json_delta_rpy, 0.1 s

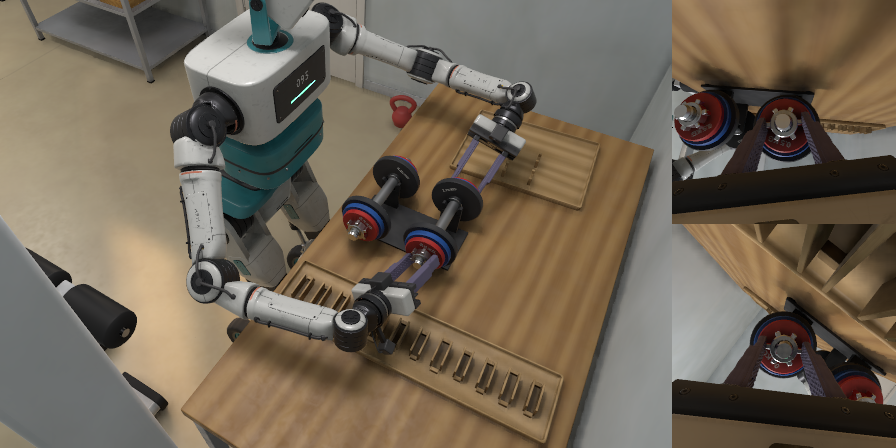R 538 -153 84, 12 97 -22, -87 -1 -49, 55. L 536 107 87, -13 -85 -51, 97 0 -24, 55. Base. Camera 737 -811 988, -35 55 -76, 86 52 -1

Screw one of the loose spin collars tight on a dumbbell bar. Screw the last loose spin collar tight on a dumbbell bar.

{"right": {"position": {"x": 0.1, "y": 0.0, "z": 0.1}, "rotation": {"roll": 0.1, "pitch": 3.1, "yaw": 0.0}, "grip": 0.36}, "left": {"position": {"x": 0.6, "y": 0.4, "z": 0.0}, "rotation": {"roll": -0.1, "pitch": -3.0, "yaw": 0.0}, "grip": 0.36}}
